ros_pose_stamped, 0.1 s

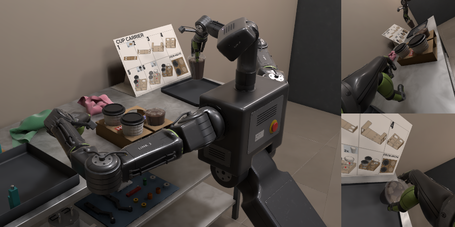R 636 -506 161, 0 0 -100, 76 -65 0, 87, tips 16 0 125, 21 102 125, 3 103 126, -13 99 122, -27 100 104. L 460 323 112, 20 -31 -93, -50 79 -37, 30, tips 16 -16 107, 16 -78 108, 6 -43 74, -10 -40 66, -21 -39 60. Base. Camera -650 1088 842, 61 -66 -44, -74 -67 0
right_pose: {position: {x: 0.6364, y: -0.5055, z: 0.1608}, orientation: {x: -0.907, y: -0.421, z: 0.000, w: 0.000}}
right_gripper: {position: 0.0873}
right_thumb: {thumb_x: 0.0157, thumb_y: 0.0001, thumb_z: 0.1246}
right_index: {index_x: 0.0215, index_y: 0.1022, index_z: 0.1253}
right_middle: {middle_x: 0.0035, middle_y: 0.1026, middle_z: 0.1258}
right_ring: {ring_x: -0.0127, ring_y: 0.0985, ring_z: 0.1219}
right_little: {little_x: -0.0273, little_y: 0.1004, little_z: 0.1044}
left_pose: {position: {x: 0.4600, y: 0.3227, z: 0.1118}, orientation: {x: -0.273, y: 0.943, z: -0.180, w: 0.054}}
left_gripper: {position: 0.0300}
left_thumb: {thumb_x: 0.0163, thumb_y: -0.0157, thumb_z: 0.1070}
left_index: {index_x: 0.0159, index_y: -0.0780, index_z: 0.1077}
left_middle: {middle_x: 0.0064, middle_y: -0.0434, middle_z: 0.0742}
left_ring: {ring_x: -0.0099, ring_y: -0.0403, ring_z: 0.0661}
left_little: {little_x: -0.0213, little_y: -0.0391, little_z: 0.0597}
base: {forward: 0.0000, left: 0.0000, turn_left: 0.000}

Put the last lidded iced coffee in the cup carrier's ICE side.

right_pose: {position: {x: 0.6290, y: -0.4680, z: 0.1939}, orientation: {x: -0.907, y: -0.421, z: 0.000, w: -0.001}}
right_gripper: {position: 0.0724}
right_thumb: {thumb_x: 0.0158, thumb_y: 0.0308, thumb_z: 0.1230}
right_index: {index_x: 0.0205, index_y: 0.0883, index_z: 0.1283}
right_middle: {middle_x: 0.0037, middle_y: 0.0929, middle_z: 0.1264}
right_ring: {ring_x: -0.0120, ring_y: 0.0943, ring_z: 0.1224}
right_little: {little_x: -0.0278, little_y: 0.0975, little_z: 0.1053}
left_pose: {position: {x: 0.4595, y: 0.3233, z: 0.1118}, orientation: {x: -0.273, y: 0.943, z: -0.181, w: 0.055}}
left_thumb: {thumb_x: 0.0166, thumb_y: -0.0161, thumb_z: 0.1061}
left_index: {index_x: 0.0159, index_y: -0.0780, index_z: 0.1076}
left_middle: {middle_x: 0.0064, middle_y: -0.0435, middle_z: 0.0746}
left_ring: {ring_x: -0.0099, ring_y: -0.0402, ring_z: 0.0665}
left_little: {little_x: -0.0213, little_y: -0.0390, little_z: 0.0590}
base: {forward: 0.0000, left: -0.0001, turn_left: 0.000}
